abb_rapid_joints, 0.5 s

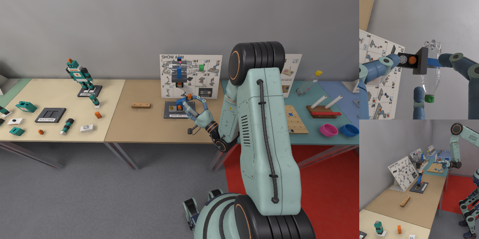R joints 17 46 139 140 110 -172, 471 4 263, 92 36 14, -3 -30 95, 64, tips 0 -40 147, 35 20 147, -35 20 147. Torso joints 262. Base. Camera 42 188 780, 55 -18 -82, -30 -95 0
MoveAbsJ [16.6,46.4,139.1,140.2,110.4,-171.6], vmax, fine, tool0;
g_MoveTo 64.4;
Set_thumb [0.0,-40.4,146.8];
Set_index [34.9,19.9,146.9];
Set_middle [-34.9,19.7,146.8];
Set_torso [262.1];
Set_base [0.0,0.0,0.0];

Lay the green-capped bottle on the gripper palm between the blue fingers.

Stop;
